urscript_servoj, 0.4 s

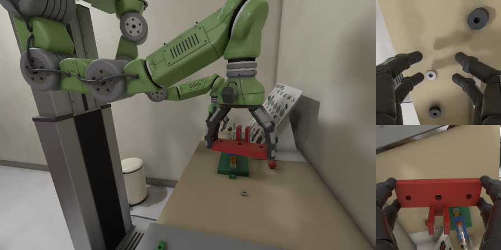R joints -4 -2 69 48 63 -152 -99, 539 -166 181, 1 -1 -100, -97 24 -1, 118, tips 18 -67 147, 18 67 147, -18 67 147, -18 -67 147. L joints 30 -22 58 65 135 121 -80, 408 402 38, 1 9 -100, 99 -15 0, 45, tips 19 31 147, 18 -31 147, -18 -30 147, -18 30 147. Torso joints 733. Base. Camera 543 -552 345, -30 91 -28, 95 29 -6
servoj([-0.0735, -0.0275, 1.1961, 0.8361, 1.1041, -2.6574, -1.7217]) # right
rq_move(17) # right
set_thumb([0.018, -0.067, 0.147]) # right
set_index([0.018, 0.067, 0.147]) # right
set_middle([-0.018, 0.067, 0.147]) # right
set_ring([-0.018, -0.067, 0.147]) # right
servoj([0.5154, -0.3800, 1.0085, 1.1274, 2.3515, 2.1064, -1.3986]) # left
rq_move(163) # left
set_thumb([0.019, 0.031, 0.147]) # left
set_index([0.018, -0.031, 0.147]) # left
set_middle([-0.018, -0.030, 0.147]) # left
set_ring([-0.018, 0.030, 0.147]) # left
set_torso([0.733])
set_base([0.000, 0.000, 0.0000])

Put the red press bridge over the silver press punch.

servoj([-0.2908, -0.0323, 1.4067, 0.5479, 0.9743, -2.4869, -1.0396]) # right
rq_move(48) # right
set_thumb([0.018, -0.039, 0.150]) # right
set_index([0.018, 0.024, 0.149]) # right
set_middle([-0.018, 0.024, 0.149]) # right
set_ring([-0.018, -0.023, 0.149]) # right
servoj([0.5156, -0.3600, 0.9601, 1.1570, 2.3511, 2.1077, -1.3995]) # left
set_index([0.018, -0.031, 0.146]) # left
set_torso([0.738])
set_base([0.000, 0.000, -0.0004])
